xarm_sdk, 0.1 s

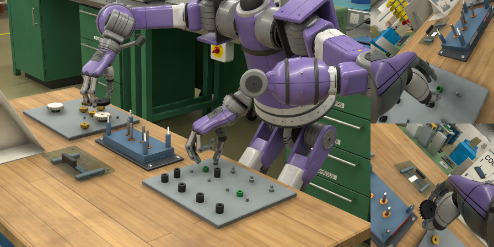R 555 -122 127, 1 0 -100, 96 27 1, 49, tips 15 13 124, 24 77 125, 6 77 125, -10 44 55. L 468 239 53, 2 -1 -100, -87 50 -2, 31, tips 15 -24 125, 24 -70 126, 6 -70 125, -10 -40 66. Base. Camera 1408 1310 662, -59 -73 -34, -78 63 1
right.set_servo_cartesian([554.7, -121.8, 126.8, 179.2, 0.1, 105.8])
right.set_gripper_position(432)
right.move_thumb(14.8, 13.4, 124.2)
right.move_index(23.6, 77.3, 125.5)
right.move_middle(6.0, 77.1, 125.4)
right.move_ring(-10.1, 43.6, 55.4)
left.set_servo_cartesian([468.3, 238.9, 52.7, -178.6, 0.0, -119.9])
left.set_gripper_position(277)
left.move_thumb(15.1, -23.6, 124.6)
left.move_index(23.7, -70.1, 125.9)
left.move_middle(6.2, -69.6, 125.0)
left.move_ring(-10.0, -40.3, 65.8)
base.move(0.0, 0.0, 0.0)

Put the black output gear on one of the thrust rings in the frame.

right.set_servo_cartesian([549.2, -68.3, 126.6, 179.2, 0.1, 100.1])
right.set_gripper_position(302)
right.move_thumb(15.6, 28.6, 122.3)
right.move_index(22.8, 70.2, 124.6)
right.move_middle(5.9, 69.8, 124.2)
right.move_ring(-10.1, 43.7, 55.4)
left.set_servo_cartesian([468.3, 239.1, 52.9, -178.5, -0.1, -119.9])
left.set_gripper_position(280)
left.move_thumb(15.3, -23.3, 124.6)
left.move_index(23.7, -70.3, 125.9)
left.move_middle(6.2, -70.2, 125.1)
left.move_ring(-10.0, -40.3, 65.7)
base.move(-0.1, 0.0, 0.0)
